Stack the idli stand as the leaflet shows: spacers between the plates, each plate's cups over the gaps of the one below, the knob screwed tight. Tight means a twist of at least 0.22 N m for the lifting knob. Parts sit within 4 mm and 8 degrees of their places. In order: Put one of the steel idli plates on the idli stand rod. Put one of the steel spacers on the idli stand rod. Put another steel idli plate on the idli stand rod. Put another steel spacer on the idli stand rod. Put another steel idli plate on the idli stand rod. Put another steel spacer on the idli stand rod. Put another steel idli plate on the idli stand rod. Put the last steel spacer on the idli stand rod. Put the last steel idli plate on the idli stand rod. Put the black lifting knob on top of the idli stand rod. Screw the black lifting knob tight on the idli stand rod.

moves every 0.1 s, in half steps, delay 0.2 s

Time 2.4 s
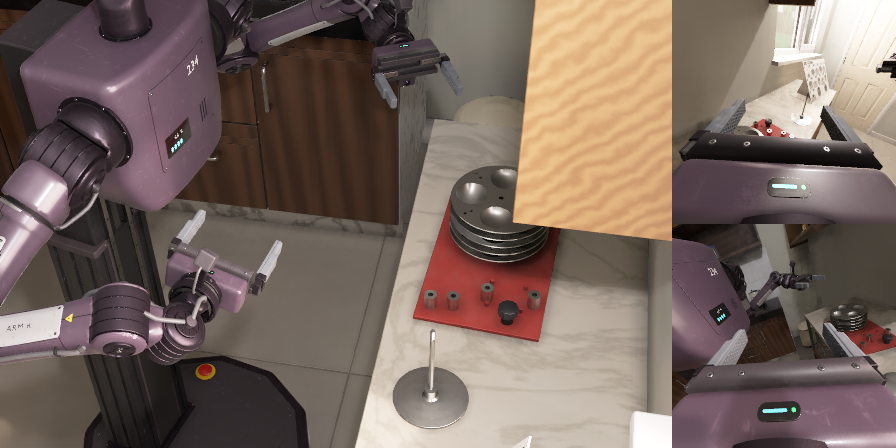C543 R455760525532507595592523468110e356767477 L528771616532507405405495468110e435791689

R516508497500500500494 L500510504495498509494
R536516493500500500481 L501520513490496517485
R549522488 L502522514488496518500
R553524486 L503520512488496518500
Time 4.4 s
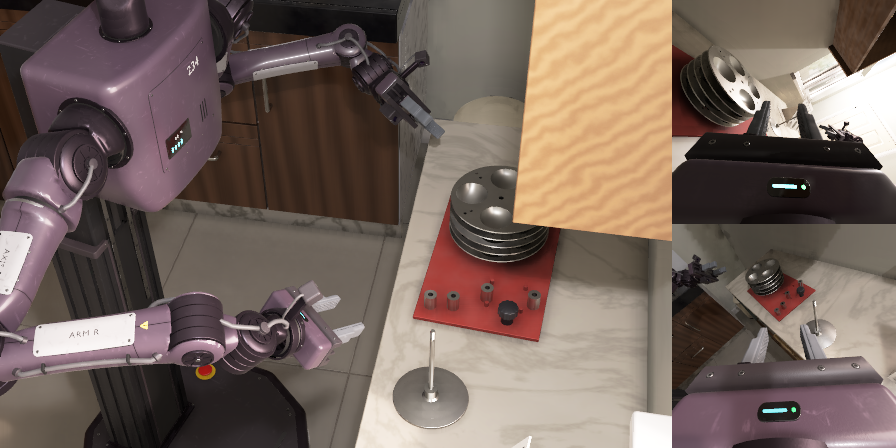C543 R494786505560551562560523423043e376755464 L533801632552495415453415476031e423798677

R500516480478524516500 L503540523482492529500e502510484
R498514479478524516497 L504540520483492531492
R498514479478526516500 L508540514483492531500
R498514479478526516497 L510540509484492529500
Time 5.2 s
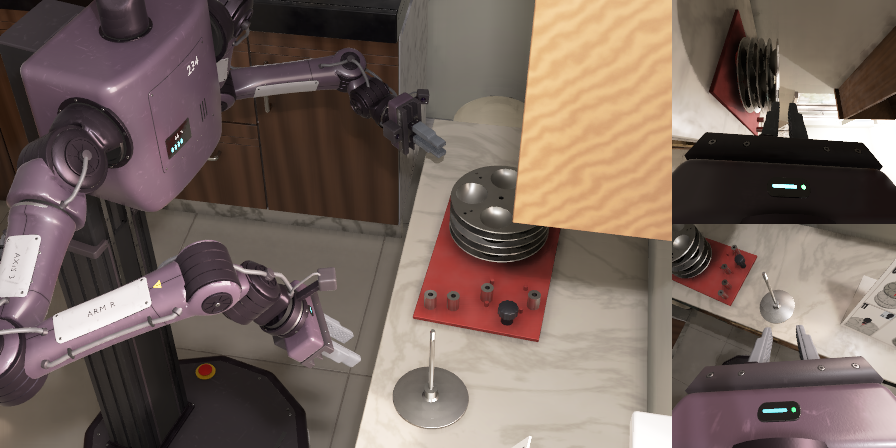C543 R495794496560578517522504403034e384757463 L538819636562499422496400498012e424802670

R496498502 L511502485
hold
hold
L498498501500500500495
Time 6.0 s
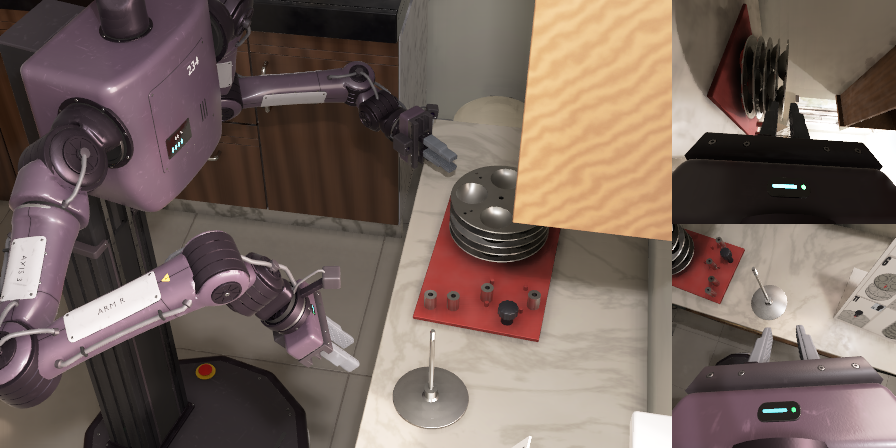C543 R495794495558581511518501402034e388758463 L542822631563500422500400500015e428804667

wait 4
R496498502 L496498502
hold
hold
hold
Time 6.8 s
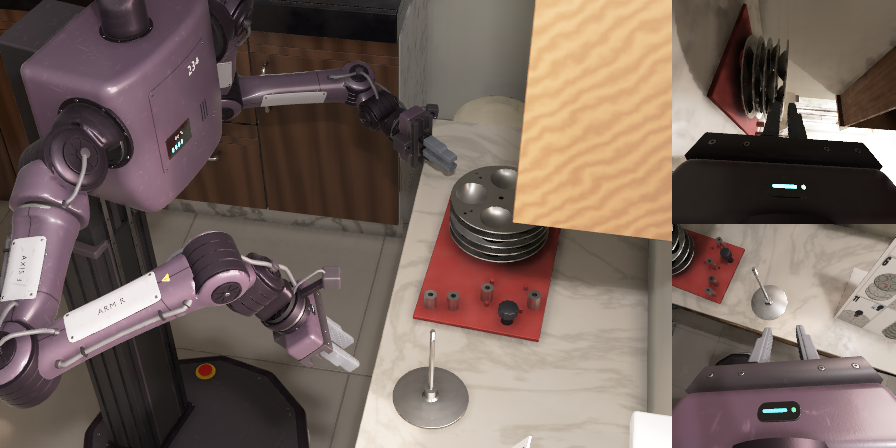C543 R495794495558581511518501402034e388758463 L542822631563500422500400500010e427804667

L509498490
L517498480
L520498476
L521498474
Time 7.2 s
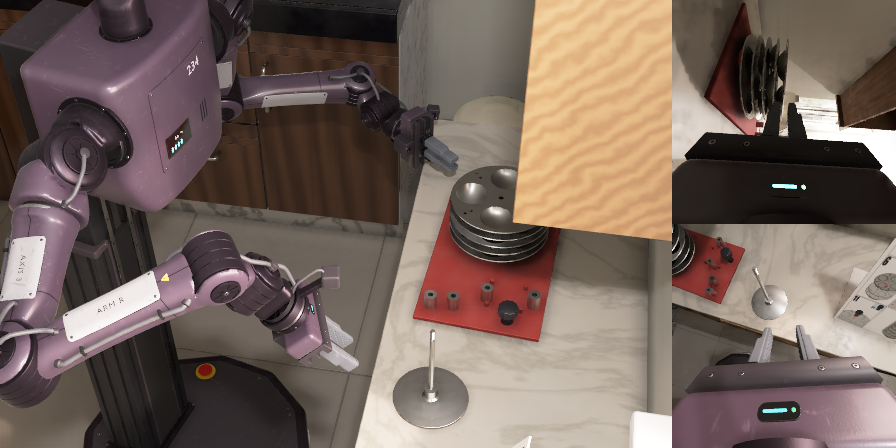C543 R494794495558581511518501402034e388758463 L542822631563500422500400500010e428804667

L520498474e521508483
L520498474
L517500478
L512500482
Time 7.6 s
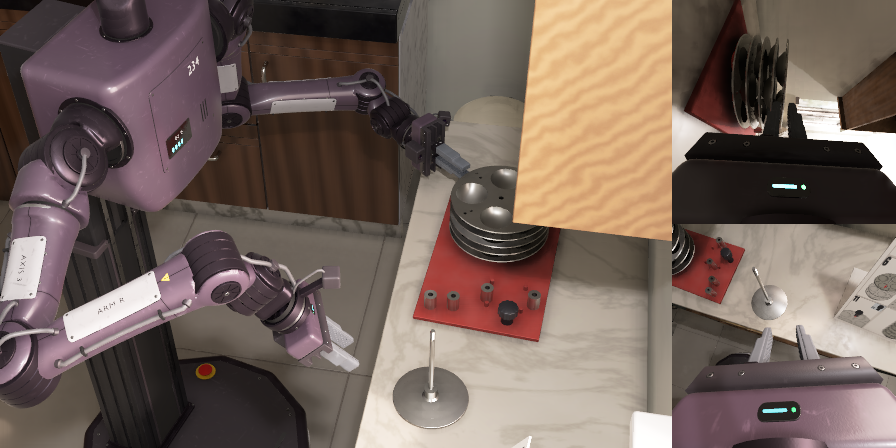C543 R495794495558581511518501402034e388758463 L548822624563500422500400500010e432806664

L504498490
hold
hold
L499500503500500500490
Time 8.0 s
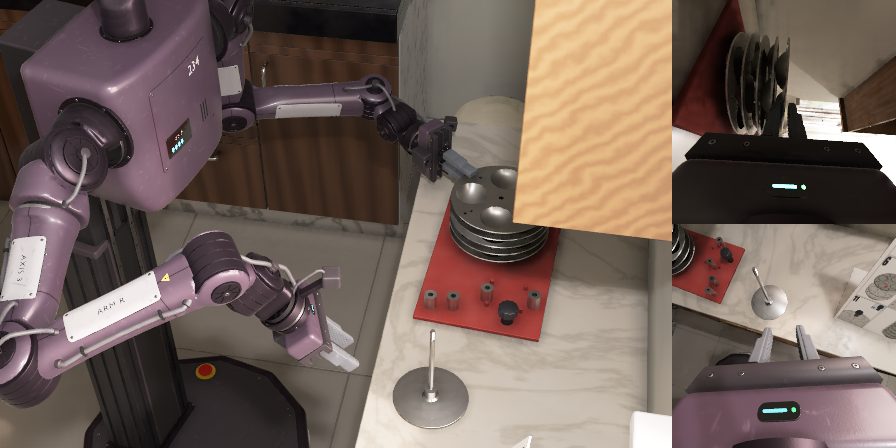C543 R495794495558581511518501402034e388758463 L550822621563500422500400500010e434807663

hold
L498498501
hold
hold
hold
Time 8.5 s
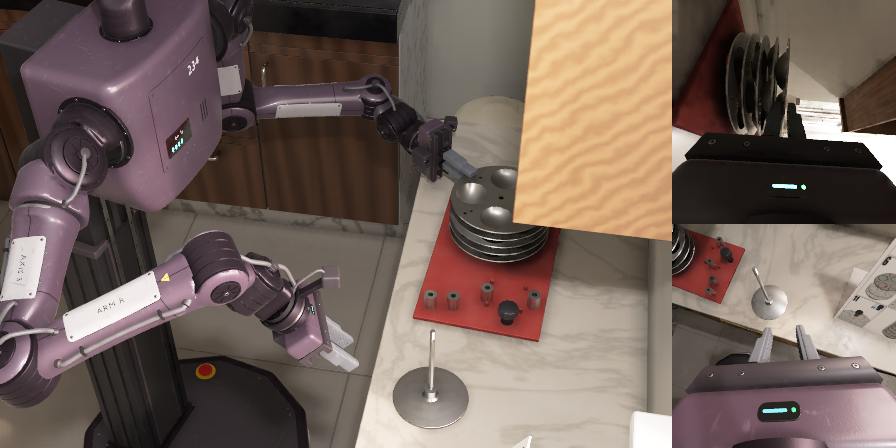C543 R495794495558581511518501402034e388758463 L550822621563500422500400500003e435807663

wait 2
L497478499
L497458493502502499500
L488442466502506499500
L476434438503508501500
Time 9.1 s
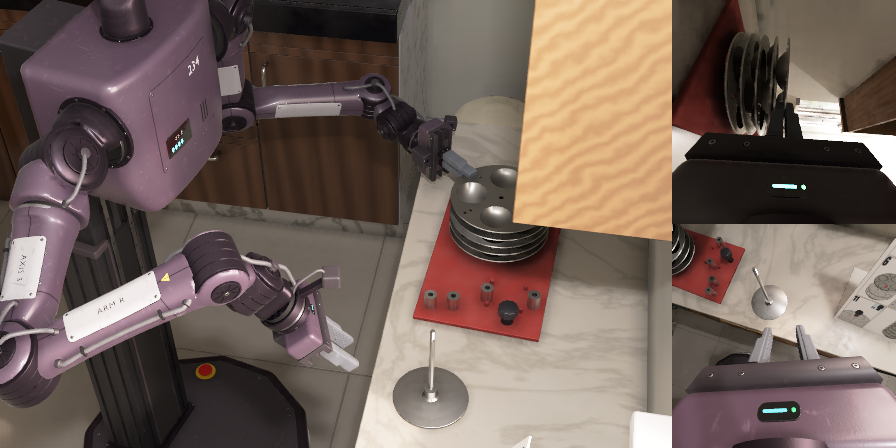C543 R495794495558581511518501402034e388758463 L550820621563501422501400500002e434807663

L472434423505510502500e494508476
L470434419505512502500e503508477
L469438416503512501500e509506481
L467444412503512501500e513506479
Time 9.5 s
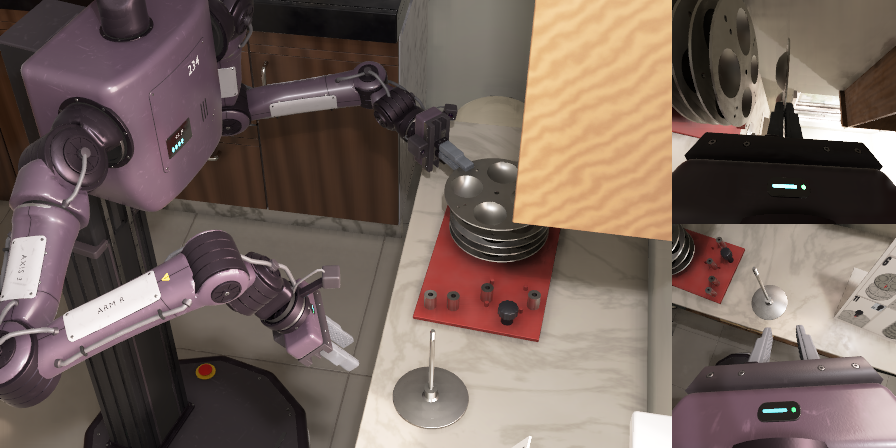C543 R495794495558581511518501402034e388758463 L546807609558505419502400496002e432807660

L465450406505512502500e516508476
L461456402505512502500e519508473
L462466399505512502500e519508468
L464476398503512503500e520506465
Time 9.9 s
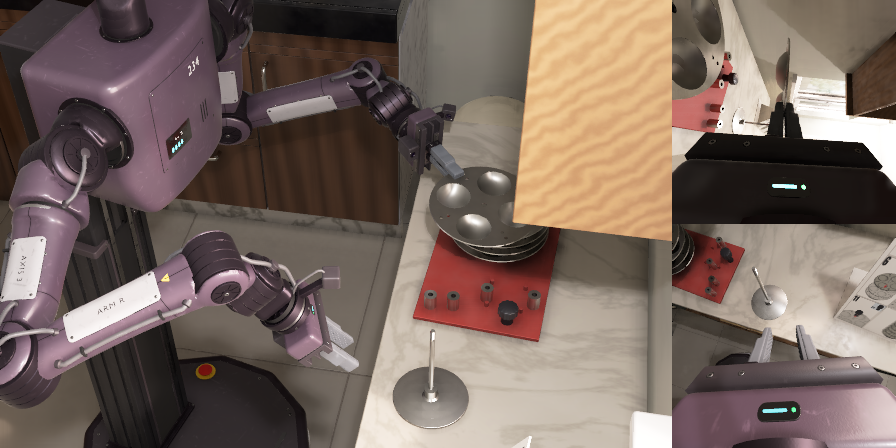C543 R495794495558581511518501402034e388758463 L540795589551509414504400491002e434809655

L464486398503512503500e518506460
L463492396503510503500e514506455
L461496397505510502500e511504454
L459500398505510502500e510502452
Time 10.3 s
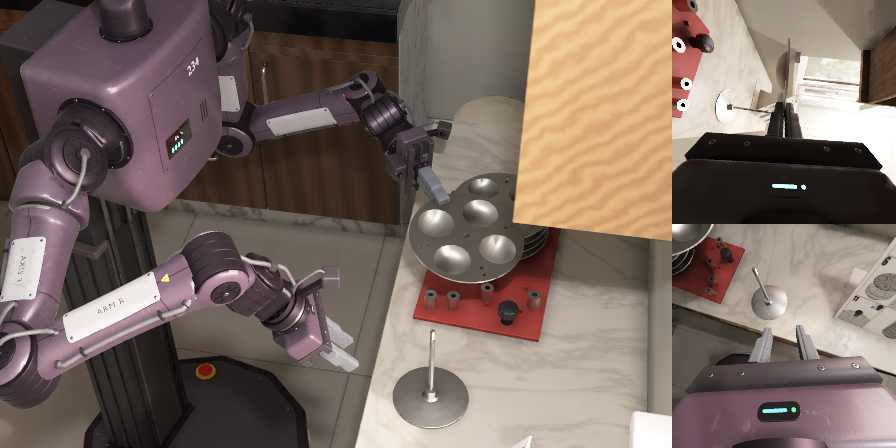C543 R495794494558581511518501402034e388758463 L532790566542514411505401487002e437810647

L460500400503510501500e511502450
L462502405503510501500e510500452
L472514429503508501500e504498464
L484530457501504502500
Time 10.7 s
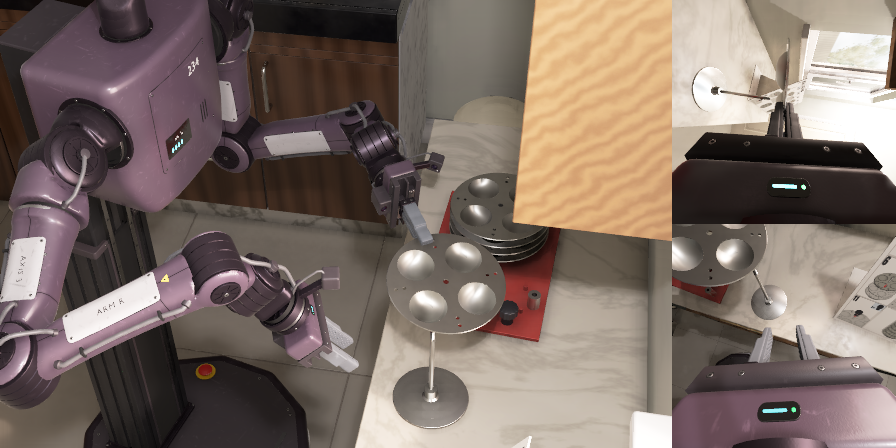C543 R494795494558581511518501402034e388758463 L523790542535519408506402482002e439811637

L492532482
L497524499
L500512504
L500504504
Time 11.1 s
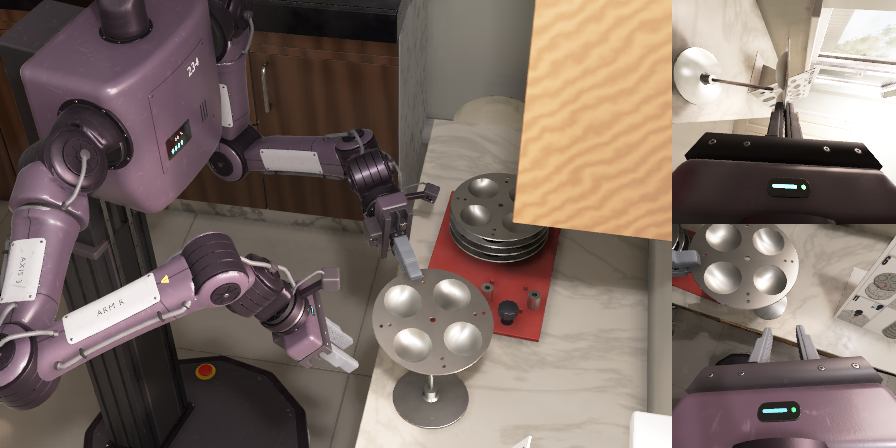C543 R494795494558581511518501402034e388758463 L519795530532521407507402480002e438811632

hold
hold
hold
hold
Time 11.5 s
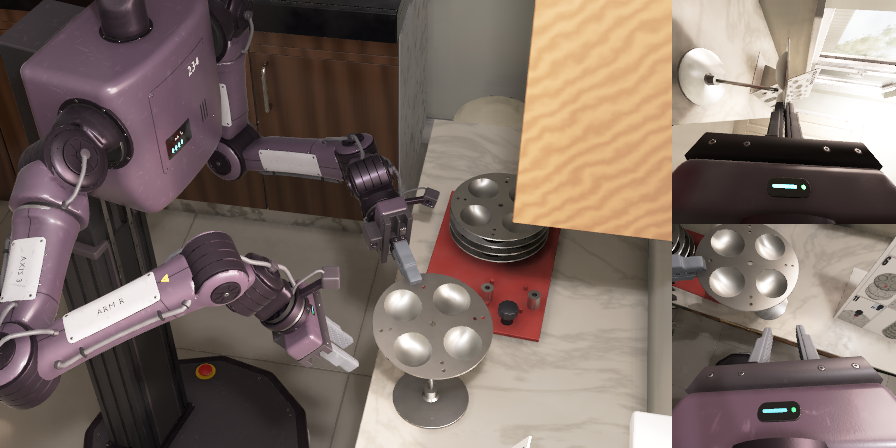C543 R495794494558581511518501402034e388758463 L519797531532521408507402480002e438811633

hold
L500496504
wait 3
L499500503
L499504503
L498506501
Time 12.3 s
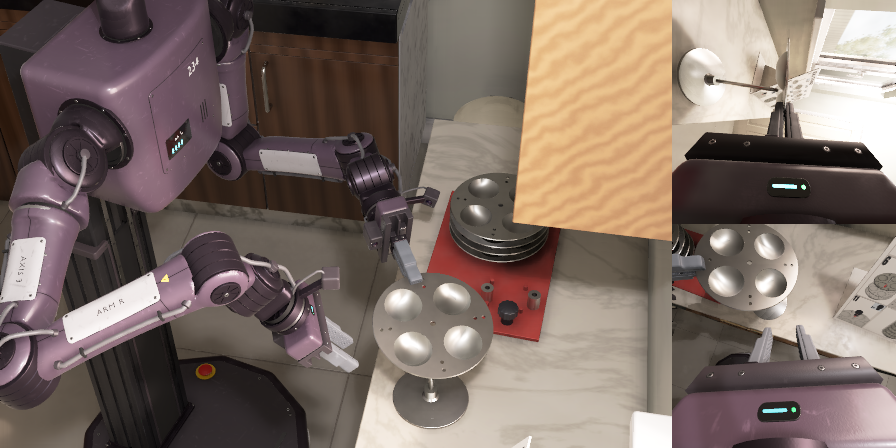C543 R494794494558581511518501402034e388758463 L520797531532521408507402480002e438811633

L500506500
L500504500
L499500503
hold
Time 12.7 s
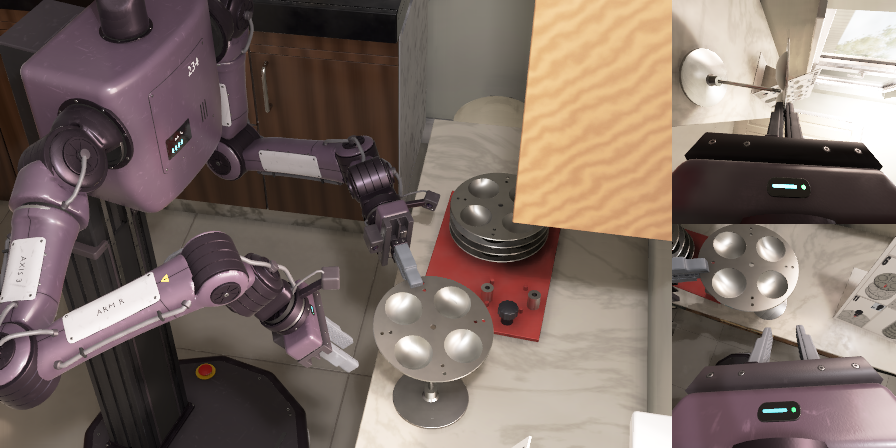C543 R494794494558581511518501402034e388758463 L520799531532521408507402480002e438811633

hold
L499500503
L499504503
L498508501
L497510503
L497508503
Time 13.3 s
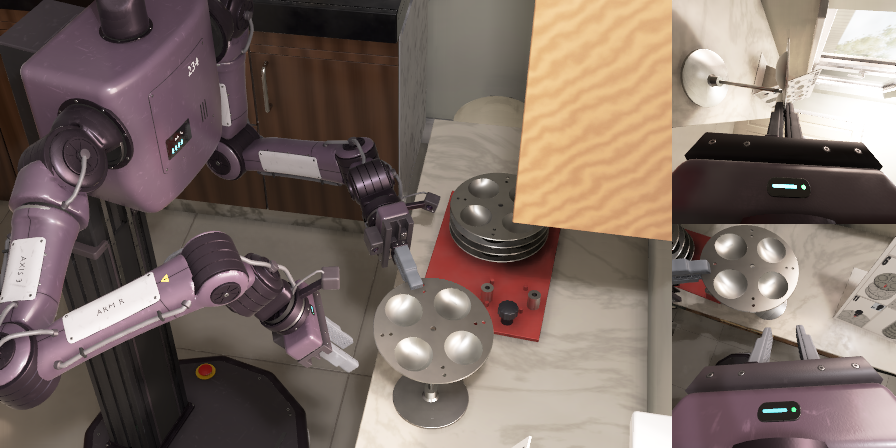C543 R494794494558581511518501402034e388758463 L520799530532521408507402480002e438811633

L501508502
L501508502
L501508502
L499508503
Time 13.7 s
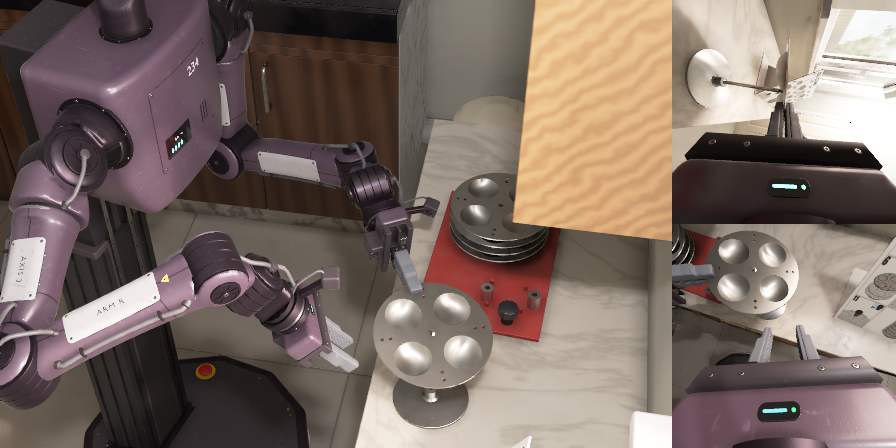C543 R494794494558581511518501402034e388758463 L520802530532521408507402480002e437811634

L499508503
L498508501
L499508503
hold
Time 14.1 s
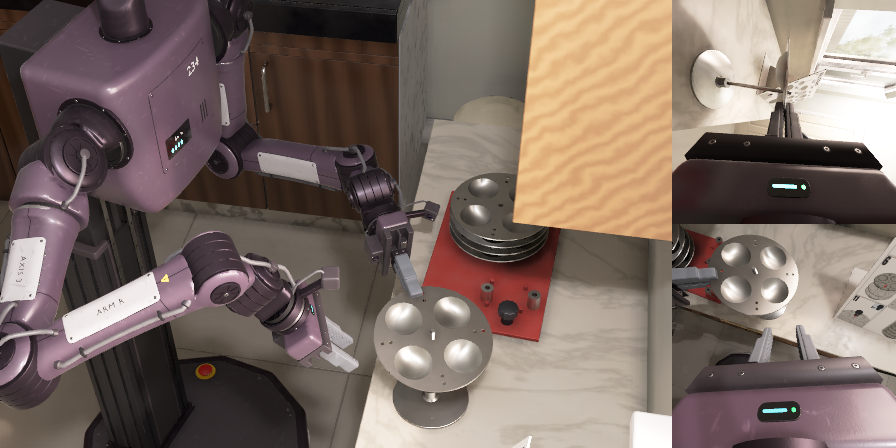C543 R494794494558581511518501402034e388758463 L520804530532521407507402480002e437811634

L499502503500500500500
L499498503
hold
hold
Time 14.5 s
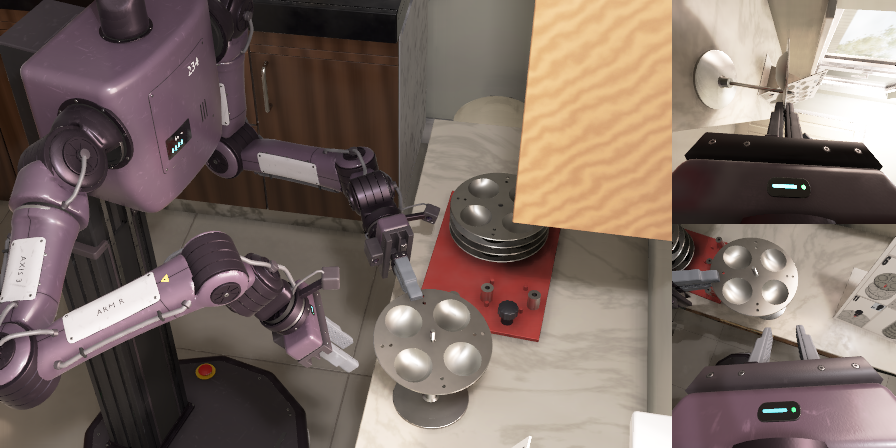C543 R495794494558581511518501402034e388758463 L520806530532521408507402480002e436811634

L500514504e498500494
L500534504e495500498
L501550502e496500502
L501558502e496500502
L499562503e496500502
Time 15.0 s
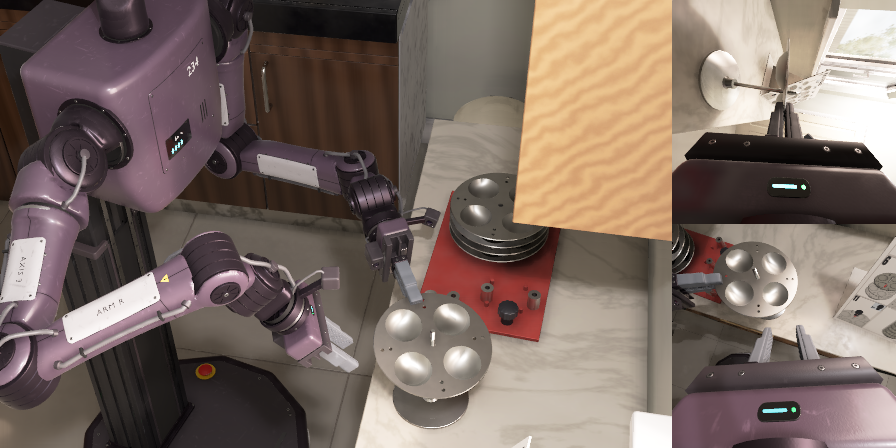C543 R494794494558581511518501402034e388758463 L520809530531521407507402480002e436811634

L497562503e499500503
L497560503e503500501
L497556503e506500500
L497542503e506500500
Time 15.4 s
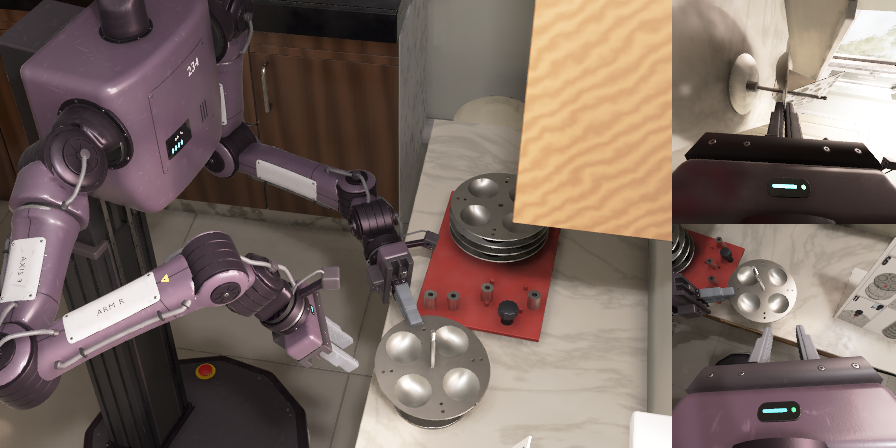C543 R495794494558581511518501402034e388758463 L520823530532521407507402480002e435811635

L497526503500500500540
L499512503500500500540
L499502503500502500540
L499496503500502500540
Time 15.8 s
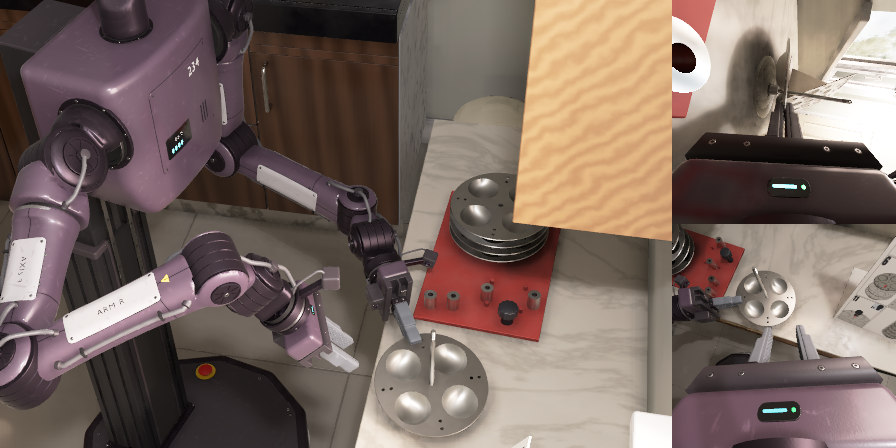C543 R495794494558581511518501402034e388758463 L520833530532521408507402480002e435811635

L499498503500500500540
L499498503500500500532
hold
hold
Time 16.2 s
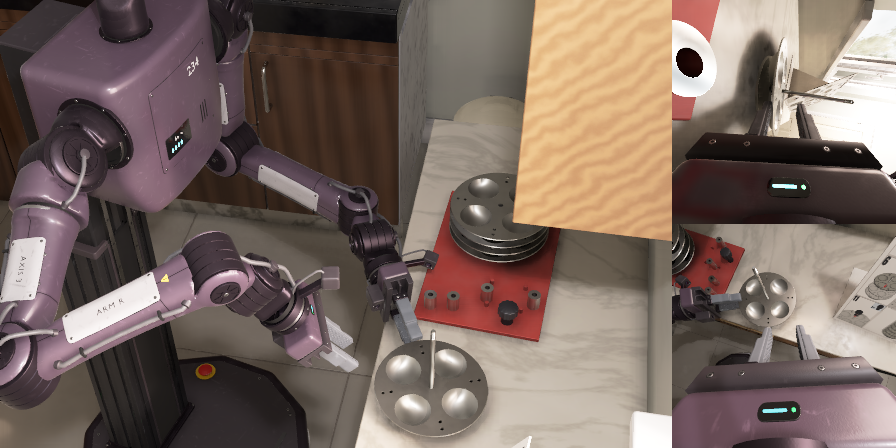C543 R494794494558581511518501402034e388758463 L520834530531521407506402480042e435811636

hold
hold
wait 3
L490494524
L483488548500498500491
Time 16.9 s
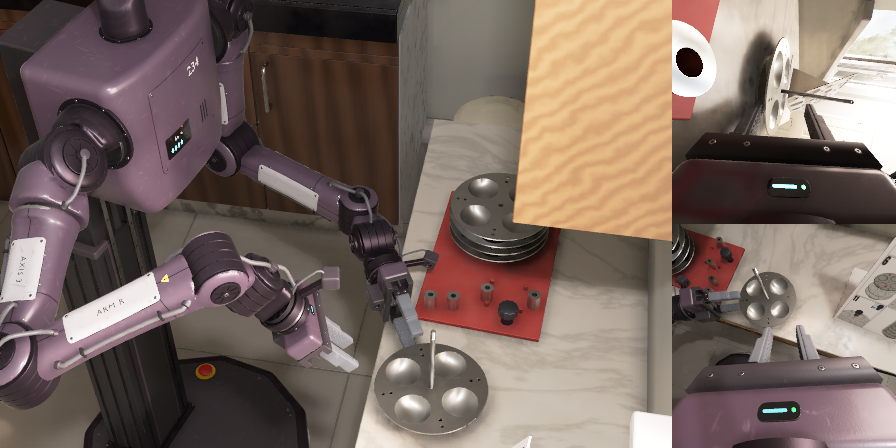C543 R494794494558581511518501402034e388758463 L520834530531521407507402480060e436811636

L484484574497490499500
R499498507 L491480593496482495477e433488537
R507500521e518504501 L500478604493472494500e421482529
R519502540499498498500e535508500 L509478609491466493464e418476522
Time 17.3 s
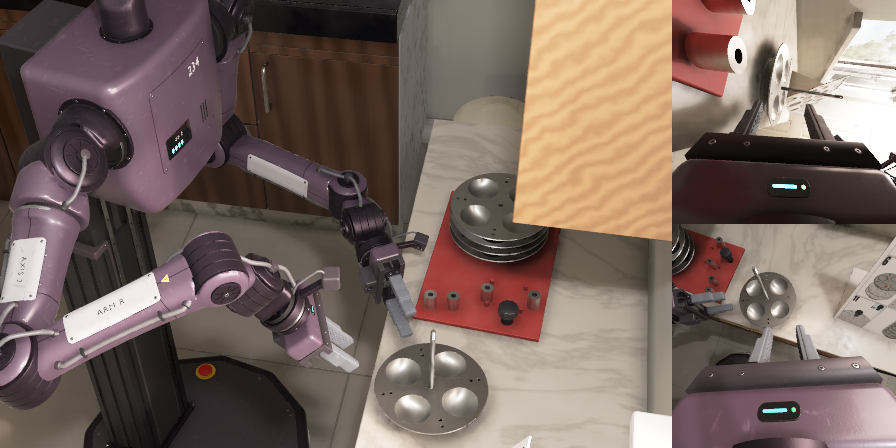C543 R495794495558581511518501402034e388758463 L517831542536520409507402481060e429810642

R534506564501496497500e554512503 L517482612492464492500e424474515
R542510584501496497500e571518509 L518482614492464492479e431472507
R546512593500496496500e580518514 L518484614491464493500
R547510595500494496500e582514520 L518488614491464495496
